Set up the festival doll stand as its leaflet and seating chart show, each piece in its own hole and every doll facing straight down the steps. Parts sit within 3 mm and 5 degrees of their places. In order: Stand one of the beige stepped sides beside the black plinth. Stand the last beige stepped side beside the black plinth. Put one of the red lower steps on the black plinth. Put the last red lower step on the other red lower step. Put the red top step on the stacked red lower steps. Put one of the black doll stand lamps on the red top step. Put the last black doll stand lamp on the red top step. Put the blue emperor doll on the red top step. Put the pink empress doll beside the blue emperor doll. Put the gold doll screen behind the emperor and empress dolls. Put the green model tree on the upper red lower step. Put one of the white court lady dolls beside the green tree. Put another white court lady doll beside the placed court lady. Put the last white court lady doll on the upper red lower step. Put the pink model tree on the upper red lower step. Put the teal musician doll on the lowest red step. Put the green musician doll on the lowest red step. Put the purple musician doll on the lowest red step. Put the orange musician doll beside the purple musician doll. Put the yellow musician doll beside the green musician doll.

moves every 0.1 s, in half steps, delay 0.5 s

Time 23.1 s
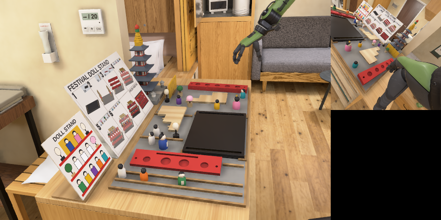C526 R596611597500600500400500491096t515488623i521606624m504606625r487607622e665506590

hold
Rm500498500
Ri498500500m500481499r500489501
Ri496500500m500456485r500458494
Ri495500500m502445462r502437467
Rm502459456r503449447
Ri498500500m502483469r502478457
Rr501496479
Rm500499494r500499493
Rm500500496r500500495
B500500504
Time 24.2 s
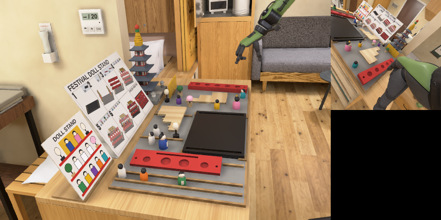C526 R596611597500600500400500491076t515488623i517605624m505552599r488550602e665506590

B500500516
B500500532
R497498498 B500500548
R496498495 B500500560
R496498495 B500500568
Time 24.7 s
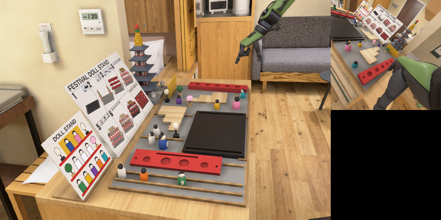C526 R596611597500600500400500491072t515488623i515605624m506544575r490540567e665506590

B500500573
B500500575
B500500573
B500500566
B500500556
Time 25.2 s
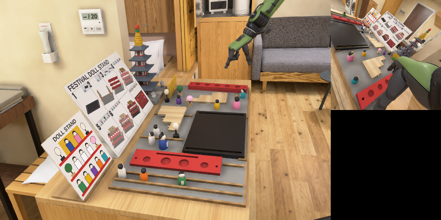C526 R574610577500600500404500474072t515488623i515605624m506544575r490540566e643506583

B500500543
B500500528
R503500502 B501500512
R504500505 B508500502
B521500499
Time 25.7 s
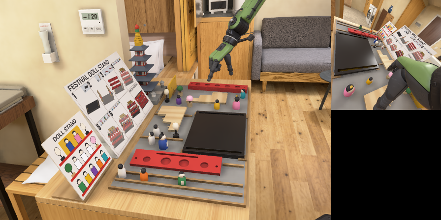C526 R551610544500600500413500451072t515488623i515605624m506544575r490540566e616506566

R496502499 B536500500
R490504493 B549500501
B557500502
B562500502
B562500502
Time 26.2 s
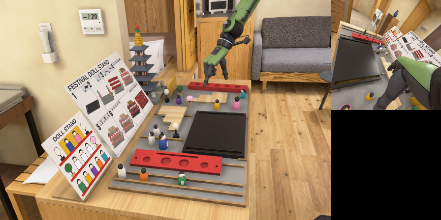C526 R545610536500600499416499447072t515488623i515605624m506544575r490540566e608506560

B557500501
B547500501
B536500501
B521500501
hold
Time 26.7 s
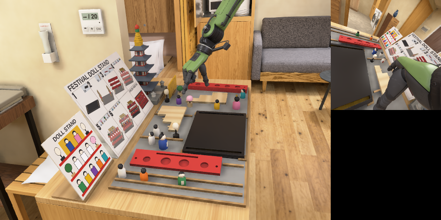C526 R519611518500600500416500446072t515488623i515605624m506544575r490540566e583506544

hold
hold
hold
hold
hold
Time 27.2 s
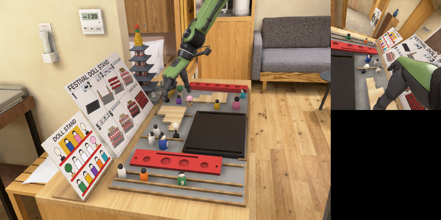C526 R505611509501600500416501446072t515488623i515606624m506544575r490540566e569506535

hold
hold
hold
hold
R484498509499512504500t500503501i500497501
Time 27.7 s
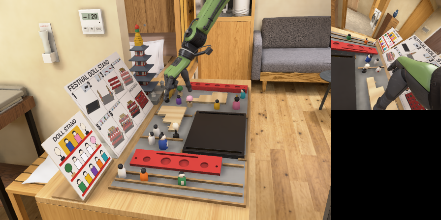C526 R506611510500600500416500446072t515488623i515606624m506544575r490540566e570506535

R470494518499526512500t500505501i500496501
R463492526498536513500i500496501
R465492527497538515500t500506501i500495501
R465494529497540515500t500505501i500494501m500500499
R464492531496542517500t500511502i500487502m500500497r500501498
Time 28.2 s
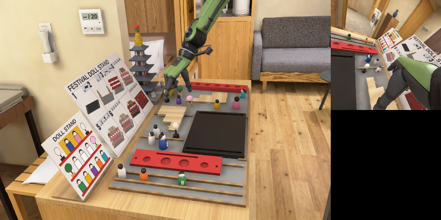C526 R506611510500600500416500446072t515488623i515605624m506544575r490540566e570506535

R462488534496546517500t500503501i500497501m500499499r500501500
R463486540493550517500t500508501i500493501m500499498r500500498
R465486544489554519500t500496499i500506499m500500502r500500501
R465488547488558521500
R469488545486558520500
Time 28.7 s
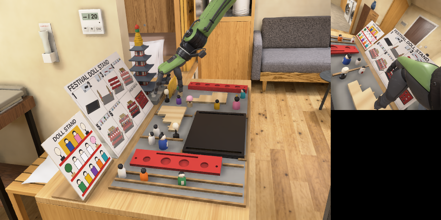C526 R496609517488599500404488476059t515496625i516597626m506544574r490540566e574511537

R473490542486558520500t500497499
R480492540485558519500
R485494536485558519500
R490492532483558518500
R495494528483556518500
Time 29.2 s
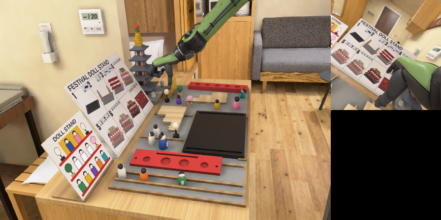C526 R486605528472596501407472525057t515498625i515596626m506544574r490541566e579521538

R502496526484556516500
R506500523483558515500
R511504515483558515500
R514508505481558514500
R519510496482558512500
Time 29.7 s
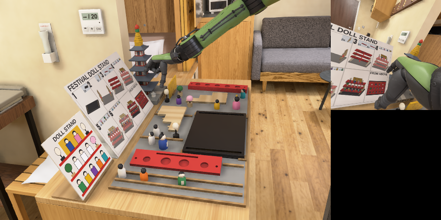C526 R482604538458591506438467571060t515496624i515597626m506544575r490541566e582533535

R522512486482558509500
R524514475483556508500
R524520468481550506500
R520530475486532503500
R513538485490512500500
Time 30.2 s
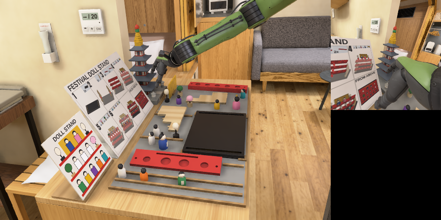C526 R485605542452586516491478597060t515496624i515597626m506544575r490541566e579547525

R507528493
R502512497497500501500
hold
hold
hold
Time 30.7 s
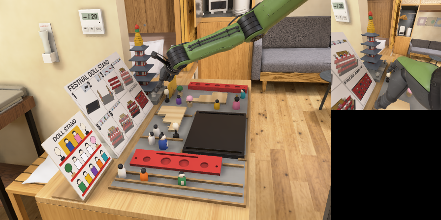C526 R490611537454587521526490596060t515496624i515597626m506544575r490541566e576553515

hold
R500504500
R500514500e500516500
R500532500e500534500
R500548500e500546500
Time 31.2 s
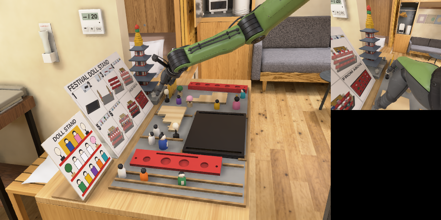C526 R490614536454587519526492596060t515496624i515597626m506544575r490541566e576555514

R500556500e499550497
R498556499e499550497
R499550497e499548497
R499548497e500546500
R501544498e500546500
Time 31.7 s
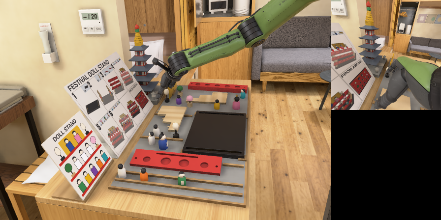C526 R491618536454587519526492596060t515496624i515597626m506544575r490541566e576558514

R500534500e501542503
R498516499
R500504500
hold
hold
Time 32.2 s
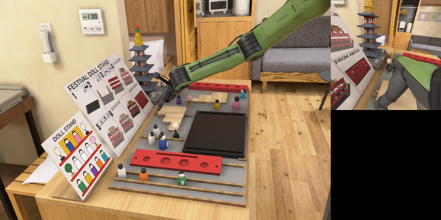C526 R491633536454587519526493596060t515496624i515597626m506544575r490541566e576574514

hold
R500506500499500497500
R499510497499500494500
R499514497497502493500
R499514497
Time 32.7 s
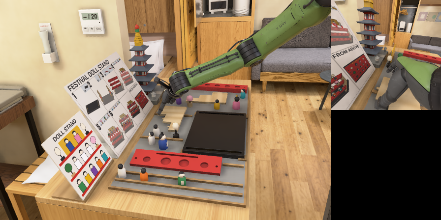C526 R490635536454587519526492596060t515496624i515597626m506544575r490541566e576576514

R498514499498502496500
R498514499497500493500
hold
R501504498
hold
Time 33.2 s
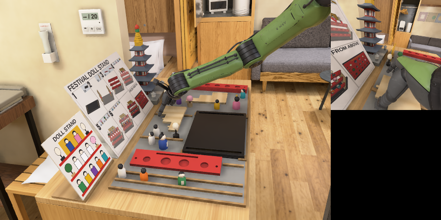C526 R490638535458589518527493596060t515496624i515597626m506544575r490541566e575577512

R501500498
Rt500505500i500497499
hold
Rt500505500i500496500
Rt500505500i500494500
Rt500505500i500494500
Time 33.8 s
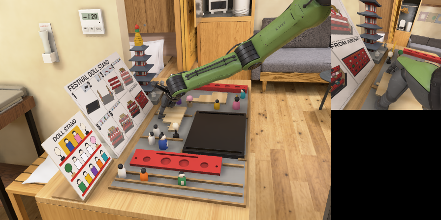C526 R490640535460590517526494596060t515496624i515597626m506544575r490541566e573578510

Rt500505500
Rt499500500
Rt500505500i500494500m500500499
Rt500511500i500488500m500500497r500500497
Rt501516500i501484500
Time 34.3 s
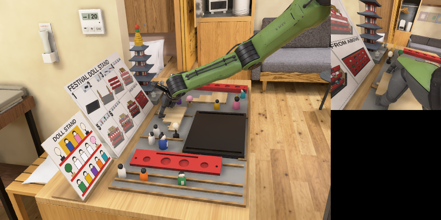C526 R490640535460590517526494596049t515503624i516590625m506544575r490541566e573578510

Rm500500497r500500497
Rt501517499i501484499m500500497r500500497
Rm500500497
Rm500500497r500500497
Rm500500497r500501497
R500496500
R502486501503500507500m500500497r500501497
R503472502504500515500
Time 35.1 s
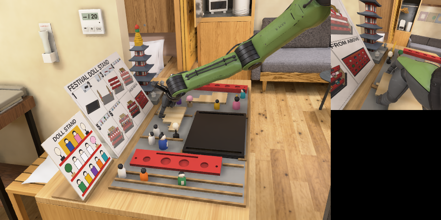C526 R490640535460590517526494596045t515506624i516587625m506544571r490541562e573578510

R508456503507500525500i501484500m500500497r500501498
R511438502508498530500
R517428497509498533500
R518426491507498532500m500501499
R520430489507498529500
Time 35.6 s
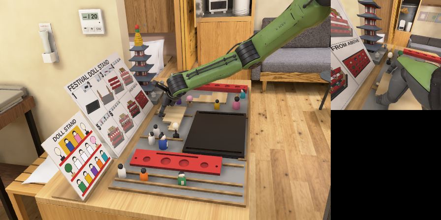C526 R490638535458589518526493596045t515506624i515587625m506544566r490542557e574578511

R520436492507498525500
R516452494506498519500
R513468495504498512500
R508484496503500507500
R504494498
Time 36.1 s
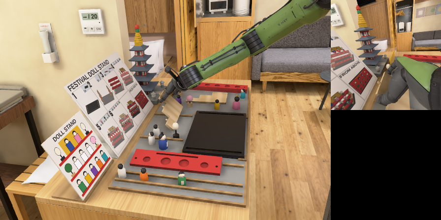C526 R494619535434571523527494596043t515507624i516585626m506545563r490543556e582567527

hold
hold
R500502500500500500500
hold
R501496498
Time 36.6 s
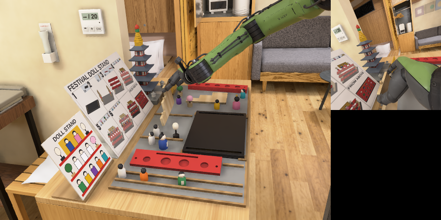C526 R496611534427563525526493596042t515508624i516585626m506545563r490543556e583560533

R501482498e500484500
R500464500e500466500
R500448500e500452500
R503442499e499448502
R501442498e499448502
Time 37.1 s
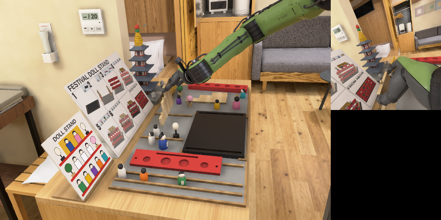C526 R496611534427563524526493596044t515507624i515586626m506545563r490543556e583560532

R500450500e500452500
R500462500e503458499
R502480501
Rt502516500i500484499
hold
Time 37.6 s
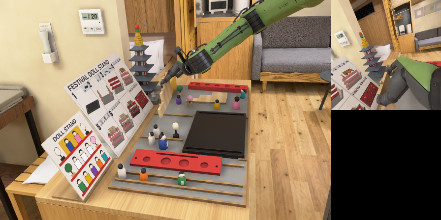C526 R496599534426563525527493596046t515506624i515587626m506545563r490543556e583548533

hold
hold
R500482486502504497500
R500466468504506491500
R498472433502490480500
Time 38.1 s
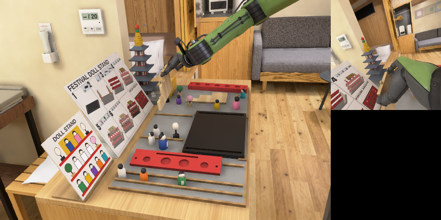C526 R496594534427563525526493596046t515505624i515587626m506545563r490543556e583543533

R496486400502468470500
R503492383502452465500
R508490382504448466500
R510490386504446469500
R512492391506444470500
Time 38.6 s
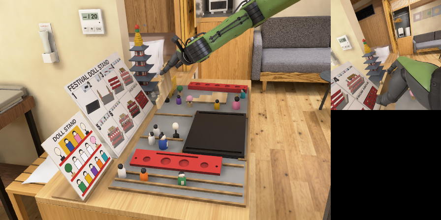C526 R496590530430566527528490596046t515505624i514587625m506545563r490543556e582544531

R514498398510444471500
R520506404512446469500
R526514413514446469500
R529520423517448468500t500517499i502485499
R529530430518450466500
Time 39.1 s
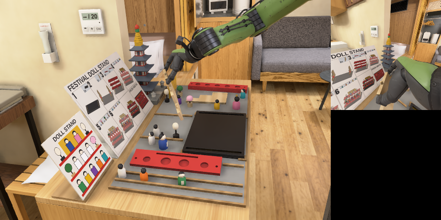C526 R498588497448586501477484596046t516505624i514587625m506545563r490543556e581553524

R527542436518452464500
R529550437519452462500
R532554439517452461500
R534550441515452464500
R532544447512456469500
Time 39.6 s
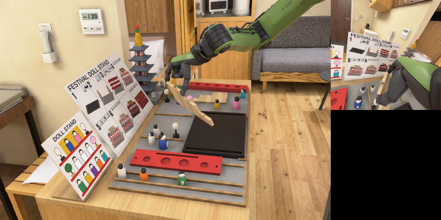C526 R506593476476597496432486572046t515505624i515587625m506545563r490543556e583565514

R523538460508466478500
R515532474505476486500
R507520486
R505510493501494496500
hold
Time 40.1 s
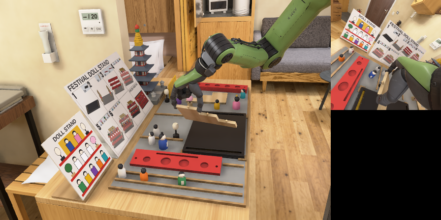C526 R514605462507599507407504537046t515506624i515587625m506545563r490543556e587576498

hold
hold
hold
hold
hold
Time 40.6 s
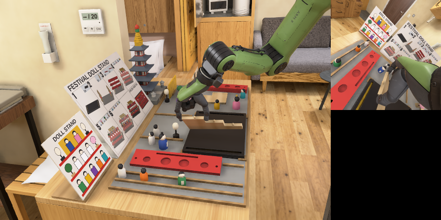C526 R517610458513599511404510526046t515506624i515587625m506545563r490543556e588578494

hold
Rt499514500i501486500
Rt499512500i501488500
Rt499511500i500489500
Rt500511500
R501500498t501510500i500490500
hold
Rt501509500i501491500
hold
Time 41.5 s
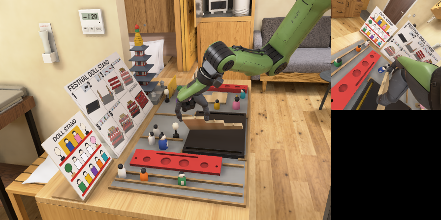C526 R517610458513599511404510526046t514506624i516587625m506545563r490543556e588578494

Rm500500501r500500501
Ri500491500
R502498501t500511500i501489500
R505498506503498499500t500517499i501483499
R511496512507496497500t500519499i501481499
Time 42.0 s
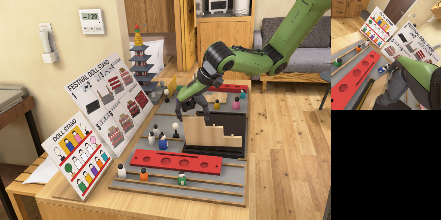C526 R517610458513599511404510526046t515506624i515587625m506545563r490543556e589578494

Rr500500499
R505498503t501519499i501481499m500500499
hold
hold
hold
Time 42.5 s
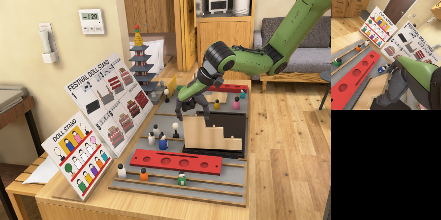C526 R517610459513598511404510526046t515506624i515588625m506545564r490543557e589578495

R496502499501500498500t502523498i502477498
R493506500502500497500t502524498
R496510499499500497500i502476498
R498514499
R503512499
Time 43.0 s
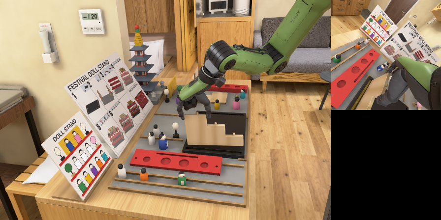C526 R518610460514598514404510525046t514506624i515587625m506545563r490543556e589578496

R503510499
hold
hold
hold
hold
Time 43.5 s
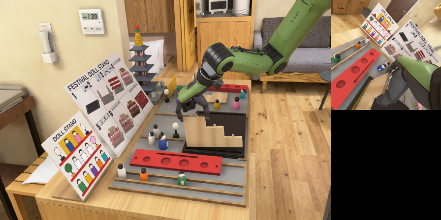C526 R517612460515598514404512525045t515506624i516587625m506545563r490543556e589578495

hold
R497506486496500499500
R494508474491502499500
R491508467491502499500
R490508469491502499500
R493506478
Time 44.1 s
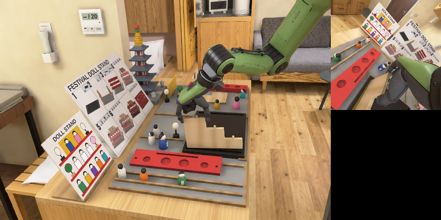C526 R518613460515598514404511525045t515506624i515587625m506545563r490543556e589578495

R496504488
R498502492498500499500
R500502490497500501500
R499502487497500501500
R497502486496500499500
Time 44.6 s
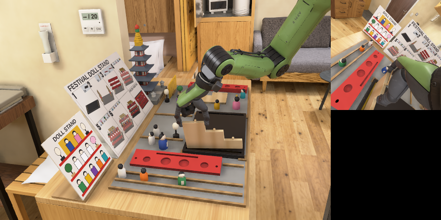C526 R516613454515599507404513525045t515506624i515587625m506545563r490543556e588580490

R497502491
R498504499
R500506510503500499500
R504504519504498501500
R505504521506498499500
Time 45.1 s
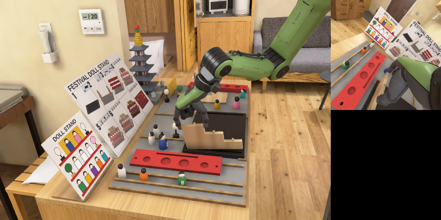C526 R515614452515599505404514525045t515506624i515587625m506545563r490543556e588580488

R507504522506500499500
R505504521506500499500
R502502521506498499500
R497500515
R493500510503500499500
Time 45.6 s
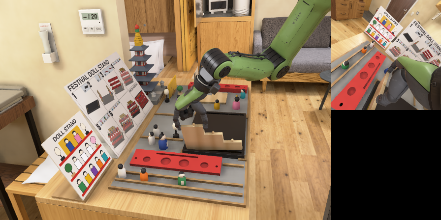C526 R515614453515599506404513525045t516506624i515587625m506545563r490543556e588580489

R497500505499500502500
R503502502495500507500
R509506501492500512500
R511506502489500512500
R512508504490502510500
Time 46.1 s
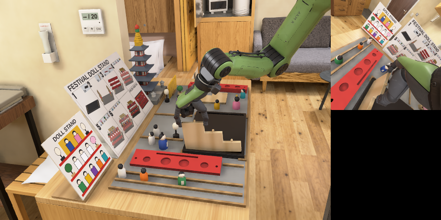C526 R516615458515598511404512525045t516506624i516587625m506545563r490543556e588579493

R512508501490500510500
R507506500494500505500
hold
hold
hold
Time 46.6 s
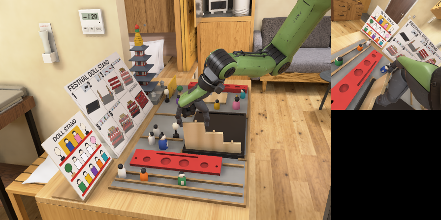C526 R517616458508599506403507525046t515505624i516586625m506545563r490543556e593579498

hold
R500500500500500500500
hold
hold
hold
R500500500
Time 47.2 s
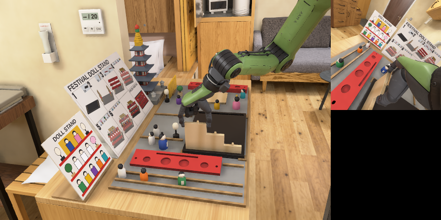C526 R518616458504600503403504525046t515506624i515587625m506545563r490543556e595578500

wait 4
Rt500512500i500488500
Rt500499500i500499500
Rt500498500i500501500
Rt500498500i500503500
Rt500497500i500504500
Rt500493500i500508500m500499503r500499502
Rt500495500m500499507r500499505
Ri500504500m500498507r500499506
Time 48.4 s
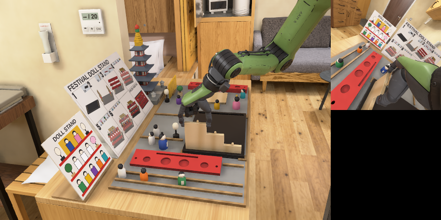C526 R518616458504600503403503525049t515503624i515588625m506545563r490543556e595578500

Rm500500507r500499506
Rm500500505r500499505
R501496498r500499504
R501492498
R501480498503500499500m500500501
R499462497506500499500
